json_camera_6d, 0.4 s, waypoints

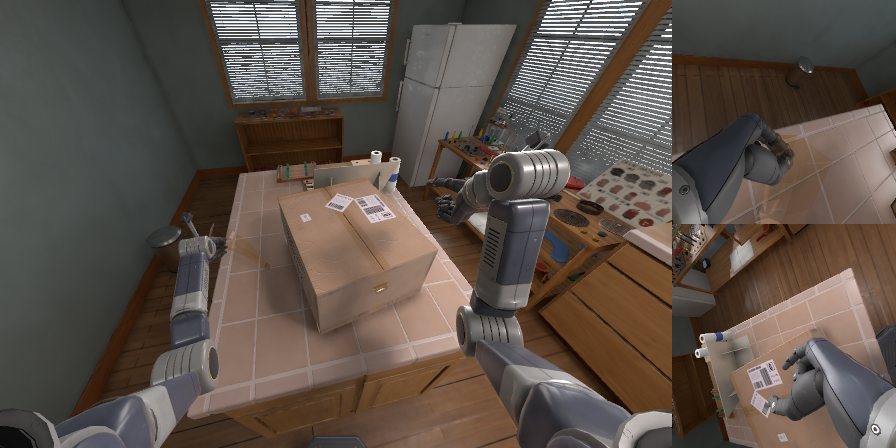R 244 -77 546, -44 -33 83, 58 61 55, 28, tips 15 17 124, 15 77 126, 6 43 74, -10 40 66, -21 39 59. L -428 63 845, 28 -17 94, 87 -38 -33, 0, tips 16 -41 122, 21 -49 125, 5 -49 122, -12 -47 121, -28 -49 110. Base. Head 0 41. Camera 1672, 0 -75 -66
{"right": {"position": [0.244, -0.077, 0.546], "rotation": [0.687, -0.722, 0.081, 0.576, 0.609, 0.546], "gripper": 0.028, "thumb": [0.015, 0.017, 0.124], "index": [0.015, 0.077, 0.126], "middle": [0.006, 0.043, 0.074], "ring": [-0.010, 0.040, 0.066], "little": [-0.021, 0.039, 0.059]}, "left": {"position": [-0.428, 0.063, 0.845], "rotation": [-0.411, -0.910, -0.043, 0.867, -0.376, -0.328], "gripper": 0.000, "thumb": [0.016, -0.041, 0.122], "index": [0.021, -0.049, 0.125], "middle": [0.005, -0.049, 0.122], "ring": [-0.012, -0.047, 0.121], "little": [-0.028, -0.049, 0.110]}, "base": [0.000, 0.000, 0.000], "head": [0.001, 0.721]}

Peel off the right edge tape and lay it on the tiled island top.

{"right": {"position": [0.244, -0.077, 0.546], "rotation": [0.687, -0.722, 0.081, 0.575, 0.609, 0.547], "gripper": 0.029, "thumb": [0.015, 0.016, 0.125], "index": [0.015, 0.077, 0.126], "middle": [0.006, 0.043, 0.074], "ring": [-0.010, 0.040, 0.066], "little": [-0.021, 0.039, 0.059]}, "left": {"position": [-0.426, 0.096, 0.874], "rotation": [-0.411, -0.911, -0.043, 0.867, -0.376, -0.326], "gripper": 0.000, "thumb": [0.020, -0.080, 0.098], "index": [0.016, -0.013, 0.101], "middle": [0.005, -0.035, 0.112], "ring": [-0.012, -0.043, 0.118], "little": [-0.028, -0.049, 0.110]}, "base": [0.000, 0.000, 0.000], "head": [0.001, 0.720]}
